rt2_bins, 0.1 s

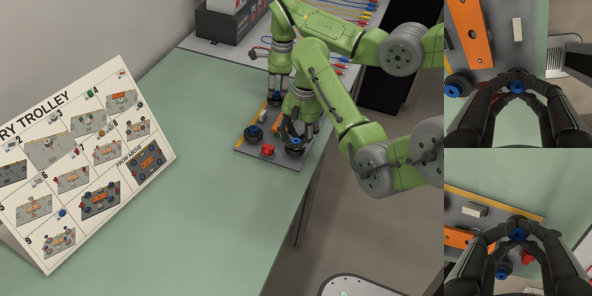R 524 -286 53, 0 0 -100, 35 -94 0, 0, tips 19 -9 147, 18 7 147, -18 7 146, -18 -7 146. L 404 -110 54, -1 0 -100, -99 12 1, 0, tips 19 6 146, 18 -7 147, -18 -7 146, -18 6 146. Base. Camera 235 685 785, 31 -65 -69, -90 -44 0

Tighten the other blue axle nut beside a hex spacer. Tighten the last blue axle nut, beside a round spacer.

0 128 128 128 128 128 83 255 128 130 127 128 124 126 128 125 126 128 132 126 128 128 128 127 127 84 255 128 128 128 128 128 128 128 128 128 128 128 128 128 128 128
